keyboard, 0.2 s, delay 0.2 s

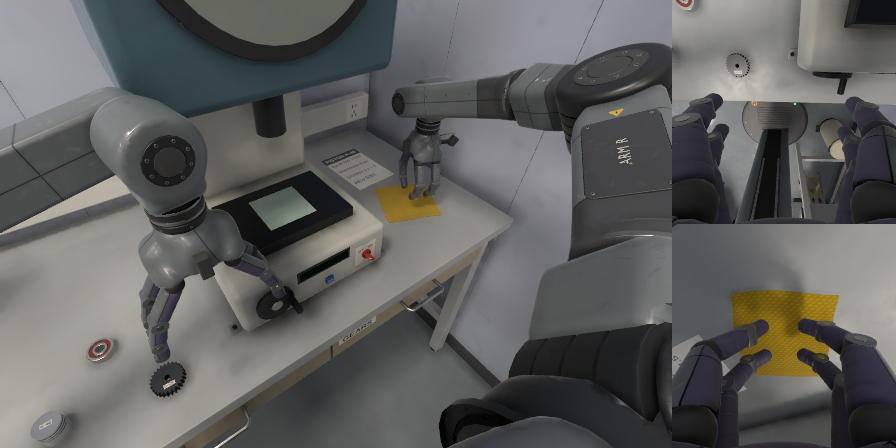R 229 567 780, 0 100 0, 23 0 -97, 36, tips 22 -28 176, 22 27 176, -22 27 176, -22 -27 176. L -174 422 280, 0 100 0, 82 0 58, 151, tips 22 88 176, 22 -88 176, -22 -88 176, -22 88 176. Camera 1415, 0 67 74, 100 0 0

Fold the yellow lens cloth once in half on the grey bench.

R> a12 f11 s2 e1 x10 thumb 0 5 -1 index 0 -5 0 middle 0 -5 0 ring 0 5 0
